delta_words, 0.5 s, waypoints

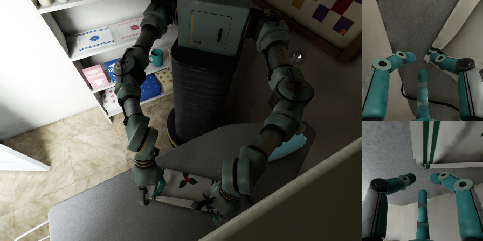R -109 635 95, -2 89 -46, 75 -29 -60, 28, tips 0 -22 146, 20 11 147, -19 11 147. L 117 636 46, -8 97 -25, -74 11 66, 29, tips 0 22 146, 19 -11 147, -19 -11 146. Camera 1569, 0 85 53, 100 0 0

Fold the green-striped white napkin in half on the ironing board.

R right 1 up 4 near 2 tipnear 1 open 1t500500501i500500500m499501500 L left 1 up 3 near 3 tipnear 1 open 1t500500500i501499500m500500500
